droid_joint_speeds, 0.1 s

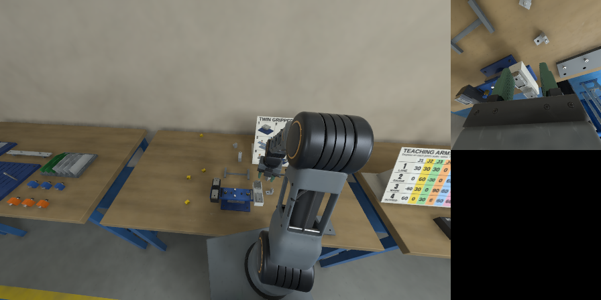R joints 19 16 127 1 37 11, 392 -113 155, 0 1 -100, -51 -86 -1, 48. Torso joints 585. Base. Head -10 46. Camera 19 152 763, 68 -12 -72, -17 -98 0

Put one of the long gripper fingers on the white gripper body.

[0.21, 0.63, -0.76, -0.02, 0.18, 0.95, 0.49, 0.000, 0.000, 0.000, 0.00, 0.00, 0.00]
